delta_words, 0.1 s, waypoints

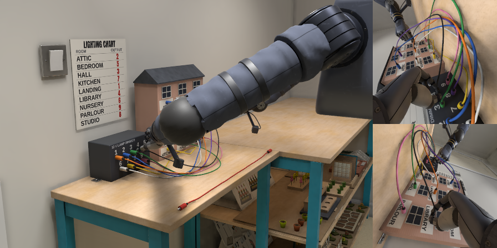R 60 300 1529, -83 31 46, -53 -20 -82, 0, tips 15 36 124, 17 57 125, 7 45 63, -10 42 56, -22 41 51. L -142 342 1230, -75 47 46, -52 0 -85, 6, tips 15 -32 124, 16 -62 125, 7 -44 74, -10 -40 66, -21 -39 59. Base. Camera 1199, 0 21 98, 100 1 0

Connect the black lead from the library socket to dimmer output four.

R left 2 away 2 tipaway 0 open 1t502518494i502482493m500500500r500501499l501499500 L away 1 ccw 1 close 1t500500500i500500500m500500500r500501500l500499499 B500500500
